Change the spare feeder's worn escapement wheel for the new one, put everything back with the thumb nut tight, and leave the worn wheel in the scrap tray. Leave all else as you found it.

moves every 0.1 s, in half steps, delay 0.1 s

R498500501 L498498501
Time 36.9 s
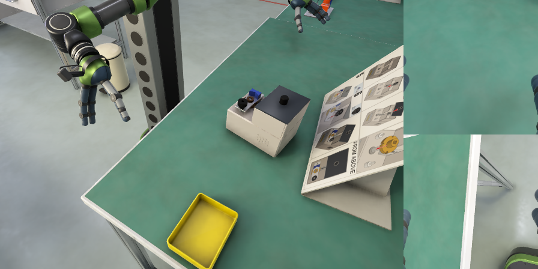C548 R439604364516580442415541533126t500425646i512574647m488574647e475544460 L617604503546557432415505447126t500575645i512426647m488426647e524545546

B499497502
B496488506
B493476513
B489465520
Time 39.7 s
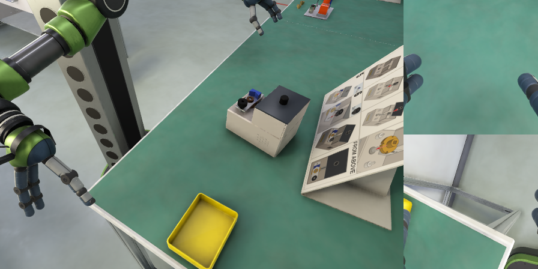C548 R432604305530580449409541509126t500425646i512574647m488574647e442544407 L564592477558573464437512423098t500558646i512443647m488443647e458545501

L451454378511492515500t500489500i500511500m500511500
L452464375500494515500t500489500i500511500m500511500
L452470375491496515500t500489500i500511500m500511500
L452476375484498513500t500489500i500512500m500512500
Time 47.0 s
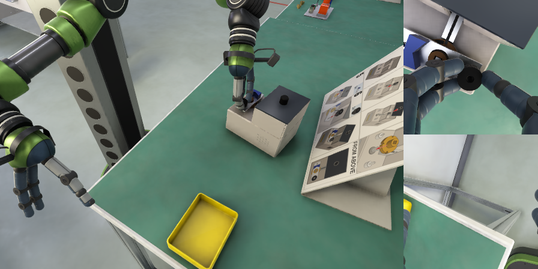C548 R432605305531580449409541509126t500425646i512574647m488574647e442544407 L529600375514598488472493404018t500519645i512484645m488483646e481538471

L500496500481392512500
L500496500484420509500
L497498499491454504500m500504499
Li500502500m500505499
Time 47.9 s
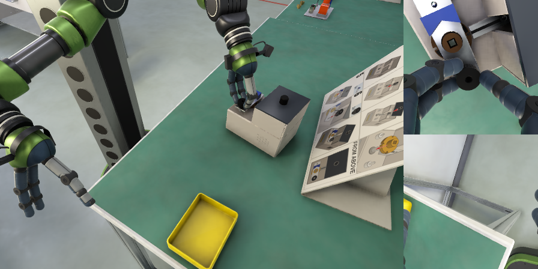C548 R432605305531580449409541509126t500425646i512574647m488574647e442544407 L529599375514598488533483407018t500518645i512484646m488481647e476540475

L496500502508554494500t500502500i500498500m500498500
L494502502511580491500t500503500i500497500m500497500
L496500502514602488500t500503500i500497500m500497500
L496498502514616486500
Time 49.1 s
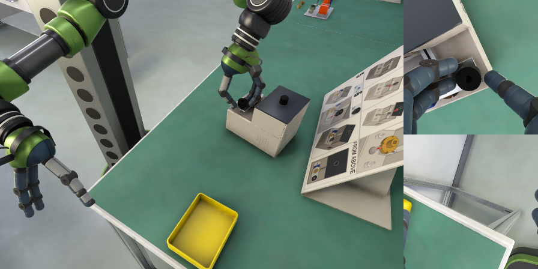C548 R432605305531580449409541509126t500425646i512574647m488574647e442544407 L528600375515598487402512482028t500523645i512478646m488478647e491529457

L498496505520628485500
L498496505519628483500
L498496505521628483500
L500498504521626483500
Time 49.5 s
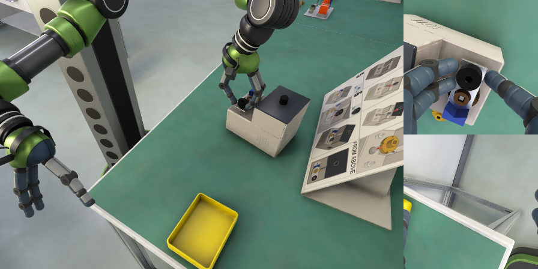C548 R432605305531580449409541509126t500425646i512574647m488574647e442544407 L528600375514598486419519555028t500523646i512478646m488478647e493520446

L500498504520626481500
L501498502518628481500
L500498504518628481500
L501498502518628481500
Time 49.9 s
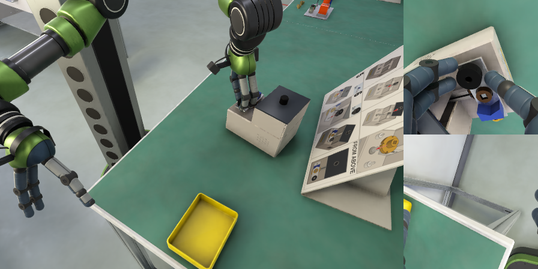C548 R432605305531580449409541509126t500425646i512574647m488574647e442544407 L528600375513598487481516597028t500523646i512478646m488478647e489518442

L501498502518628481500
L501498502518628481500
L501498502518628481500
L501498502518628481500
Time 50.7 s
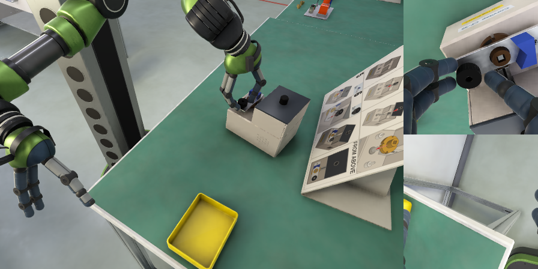C548 R432605305531580449409541509126t500425646i512574647m488574647e442544407 L529600375513599488597490523028t500523645i512478646m488478647e477534459

L500498500501532493500
hold
hold
hold
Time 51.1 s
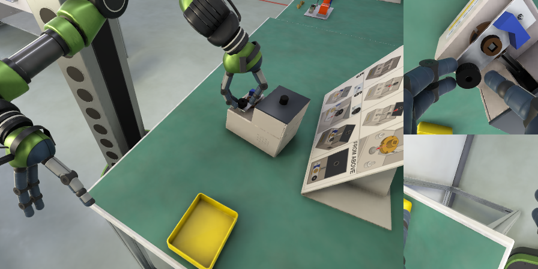C548 R432605305531580449409541509126t500425646i512574647m488574647e442544407 L529599375514598488599485493028t500523645i512478646m488478647e475536464

L497498503498494501500t500495500i500504500m500505500
L498498505496488502500
L497498503497480503500t500495500i500504500m500505500
L499498503495466504500t500495500i500504500m500505500
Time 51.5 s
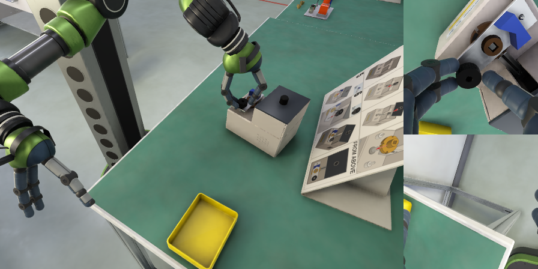C548 R432605305531580449409541509126t500425646i512574647m488574647e442544407 L529599375514598487599485495022t500520645i512480646m488481647e475536464

L499500503490436508500t500500499i500505500m500501500
L497500503486406512500t500497499i500501500m500503499
L497500503483384516500t500494498i500503499m500505498
L499498503483374516500t500490497i500505498m500507497
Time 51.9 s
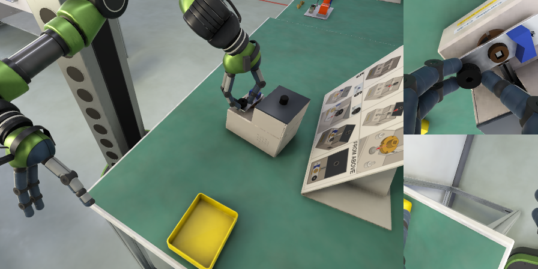C548 R432605305531580449409541509126t500425646i512574647m488574647e442544407 L529600375514598487596490528020t500519645i512483647m488482647e476534459

L497498503484372518500
L497498503484372518500i500505498m500507498
L497498503484372518500
L496496502484372518500i500506498
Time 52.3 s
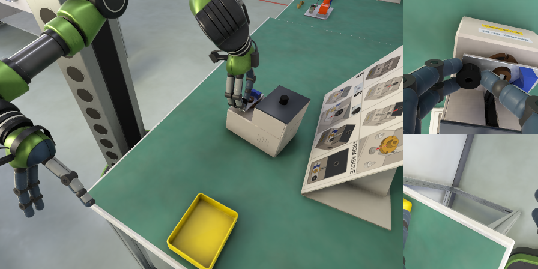C548 R432605305531580449409541509126t500425646i512574647m488574647e442544407 L529600376514598486552504585017t500517645i512483646m488483647e482525447

L496496502482372519500
L496496502482372519500
L496498502482372519500
L497498499482372519500
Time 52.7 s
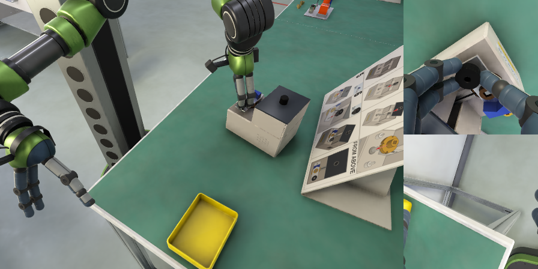C548 R432605305531580449409541509126t500425646i512574647m488574647e442544407 L528600376515598487479516596017t500516644i512482647m488482647e489518442

L497498499479372517500
L499498498479372517500
L499498498479372517500
L499498498479372517500
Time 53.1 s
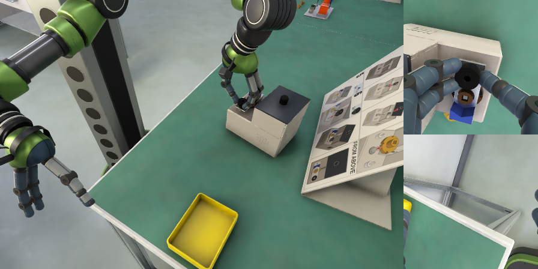C548 R432605305531580449409541509126t500425646i512574647m488574647e442544407 L528600376515598488418519554017t500516644i512482647m488482647e493520446

L500498500478372516500
L500498500478372516500
L500498500478372516500
L500498500478372516500
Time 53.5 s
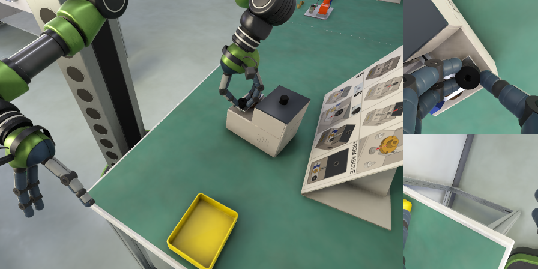C548 R432605305531580449409541509126t500425646i512574647m488574647e442544407 L528599375514598489403512481017t500517645i512482647m488483647e491529457

L501498502478372516500
L501498502478372516500
L501498502478372516500
L501498502480372515500
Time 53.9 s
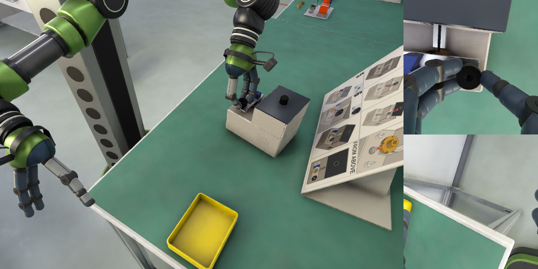C548 R432605305531580449409541509126t500425646i512574647m488574647e442544407 L528599375514598489442499419017t500518645i512483646m488483646e484536468

L501498502479378513500
L501498502480386510500
L500498500483412507500
L500498500488450503500
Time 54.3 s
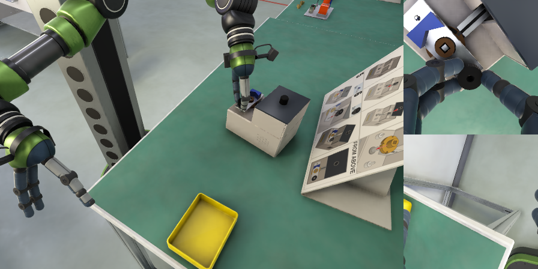C548 R432605305531580449409541509126t500425646i512574647m488574647e442544407 L529599375513599489511488401017t500519646i512484646m488484646e477540474

hold
Lt500492497i500503499m500504499
Lt500491497
Lm500505499
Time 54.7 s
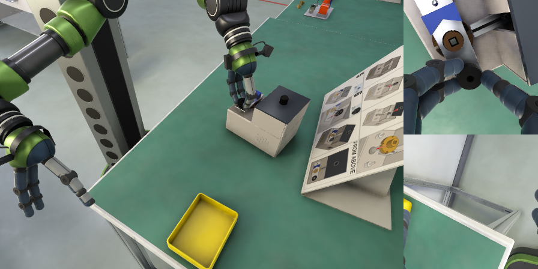C548 R432605305531580449409541509126t500425646i512574647m488574647e442544407 L529599375514598488533484407018t500519646i512484646m488484646e476540475

L498500501499508498500t500496499i500502500m500503500
L498500501503524497500t500501500i500501500m500501500
L498502501506550493500t500502500i500499500m500499500
L498502501511578491500t500503500i500498500m500497500
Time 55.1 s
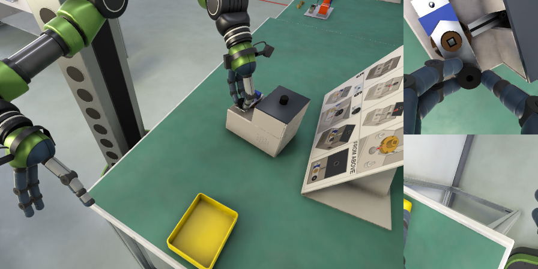C548 R432605305531580449409541509126t500425646i512574647m488574647e442544407 L528599375514598488526484405019t500520646i512483646m488483646e476540475

L498502501514602488500t500504500i500496500m500496500
L498498501515616485500i500497500
L496498502515624485500
L496496502515628485500i500499500m500499500
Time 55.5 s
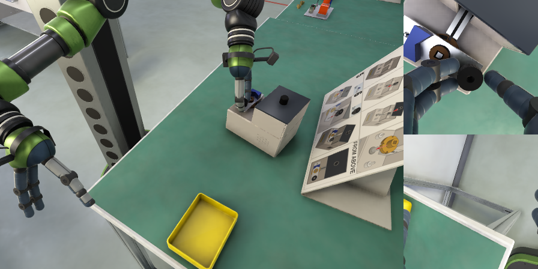C548 R432605305531580449409541509126t500425646i512574647m488574647e442544407 L528600375515598489468494406027t500524646i512480646m488480646e480539472

L497496503516628487500t500500499i500499500m500499500
L497496503518628486500
L499498503518628486500i500499500
L499498503520628485500m500499500
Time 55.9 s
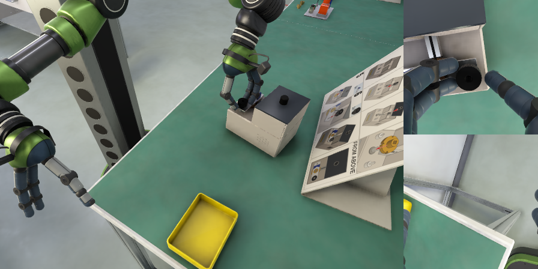C548 R432605305531580449409541509126t500425646i512574647m488574647e442544407 L528600375515598487412507454028t500524645i512479646m488479646e487533463

L497498503520628485500
L498496505520628485500
L498496505519626483500
L498496505519626483500
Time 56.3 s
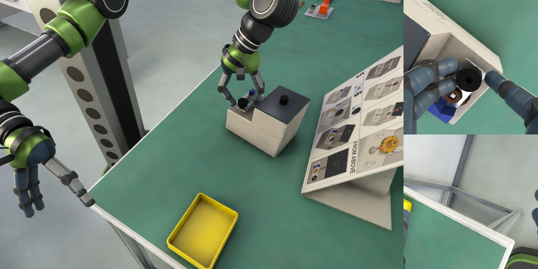C548 R432605305531580449409541509126t500425646i512574647m488574647e442544407 L528600375514598486406517528029t500524645i512478646m488478646e493525451

L498498505521626483500
L500498504521628483500
L500498504521628483500
L499496503519628483500
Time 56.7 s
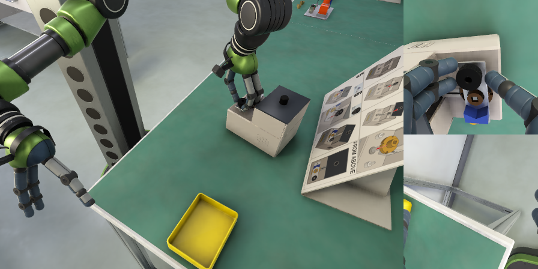C548 R432605305531580449409541509126t500425646i512574647m488574647e442544407 L528600375514598487453518586029t500524645i512478646m488478646e492518443

L500498504518628481500
L501498502518628481500
L501498502518628481500
L501498502518626481500
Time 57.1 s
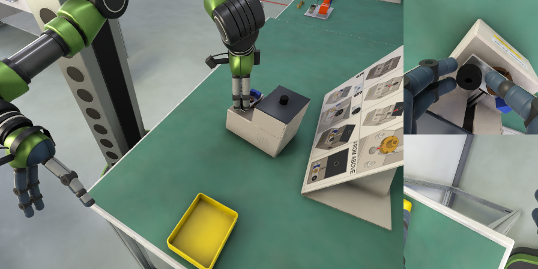C548 R432605305531580449409541509126t500425646i512574647m488574647e442544407 L529600375513598487527509596029t500524645i512478646m488478646e486521443

L499498503516626482500
L501498502516628480500
L500498500516628480500
L501498502516628480500
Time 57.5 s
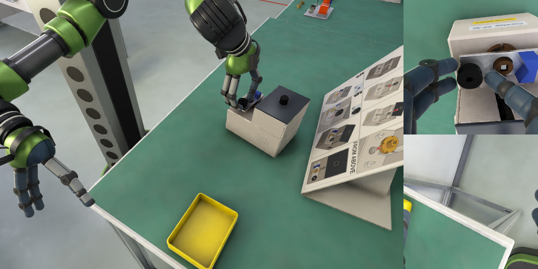C548 R432605305531580449409541509126t500425646i512574647m488574647e442544407 L529600375513598488586495552029t500524645i512478646m488478646e479529452

L498498501515612483500
L499498503508574488500
hold
hold
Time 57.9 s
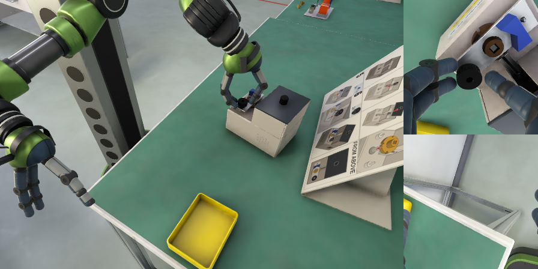C548 R432605305531580449409541509126t500425646i512574647m488574647e442544407 L529599375514598488599485495029t500524645i512478646m488478646e475536463

hold
hold
L499498503498496501500t500496500i500504500m500504500
L499498503498490501500
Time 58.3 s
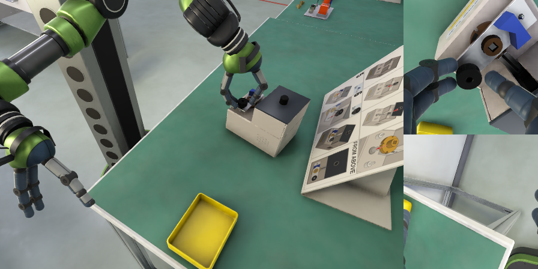C548 R432605305531580449409541509126t500425646i512574647m488574647e442544407 L529600375514598487599485493028t500524645i512478646m488478646e475537464

L499498503497480503500t500496500i500504500m500504500
L498498501495466504500t500496500i500501500m500504500
L498498501490436508500t500496500i500499500m500504500
L499498503488406512500t500499500i500501500m500501500
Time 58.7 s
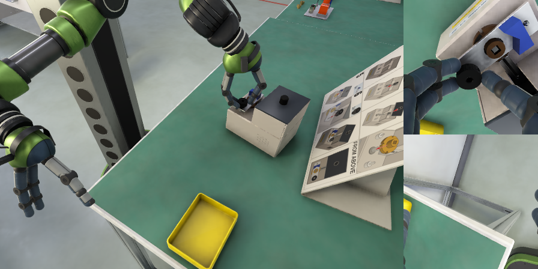C548 R432605305531580449409541509126t500425646i512574647m488574647e442544407 L529599375514598487599487507021t500519645i512481646m488482647e475536463

L497498503485384515500t500497499i500504499m500502499
L497498503483374516500t500494497i500507498m500504498
L497498503483372516500t500492497m500505498
L497498503484372518500t500492497i500506498m500505498
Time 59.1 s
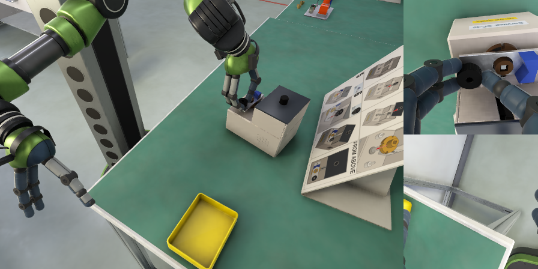C548 R432605305531580449409541509126t500425646i512574647m488574647e442544407 L529600375514598487574499568018t500518645i512483646m488483646e479530452

L497498503484372518500
L495496504482372519500
L494496502482372519500
L496496502482374519500
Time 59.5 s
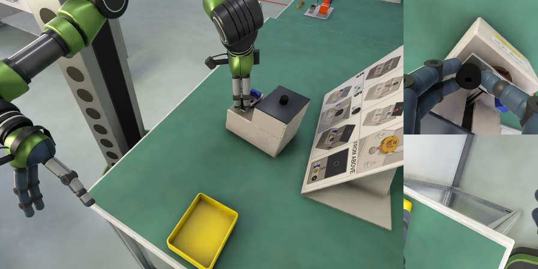C548 R432605305531580449409541509126t500425646i512574647m488574647e442544407 L529600376515598487507512599018t500517644i512482646m488483646e486521443

L496498500482374519500
L496498500481374517500
L497498499479372517500
L497498499479372517500
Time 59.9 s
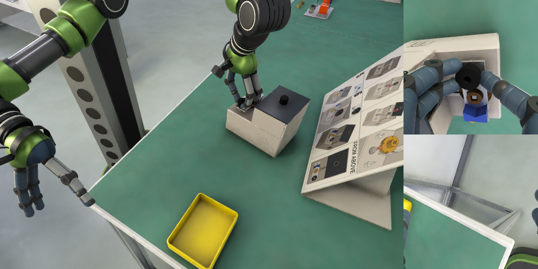C548 R432605305531580449409541509126t500425646i512574647m488574647e442544407 L528600376515598488437519575018t500517644i512482646m488482646e492518442

L497496499479374517500
L499498498479374517500
L499498498479374517500
L499498498481372517500
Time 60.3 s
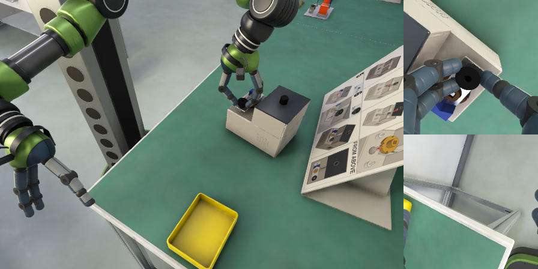C548 R432605305531580449409541509126t500425646i512574647m488574647e442544407 L528600375514598488402515509018t500517644i512482646m488483646e493524451

L500498500480372515500
L500498500480372515500
L500498500480374515500
L500498500478374516500
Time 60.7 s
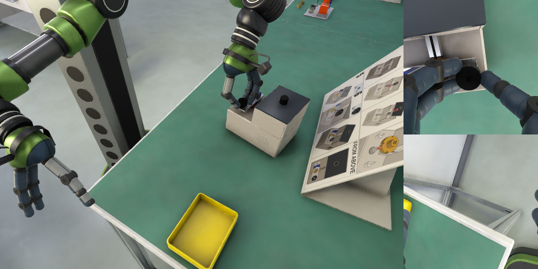C548 R432605305531580449409541509126t500425646i512574647m488574647e442544407 L528599375514598489422504437018t500518644i512483646m488483645e487533463

L501498502480374515500
L501498502480374515500
L501498502480380515500
L500498500481386512500
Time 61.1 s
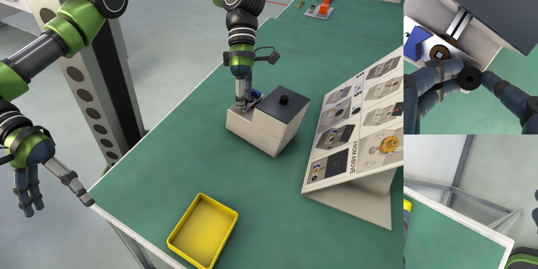C548 R432605305531580449409541509126t500425646i512574647m488574647e442544407 L529599375513599489486491401018t500518645i512484646m488483645e480539472

L500498500484414509500
L500498500489450505500
hold
hold
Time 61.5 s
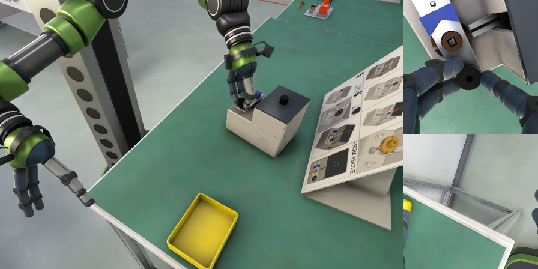C548 R432605305531580449409541509126t500425646i512574647m488574647e442544407 L529599375514598488532484407018t500518645i512484645m488483645e476540474

L498500501
hold
L498500501501510497500t500497499i500502500m500503500
L498502501503524497500t500501500i500500501m500500501
L496502502508550494500t500502500i500499500m500498500
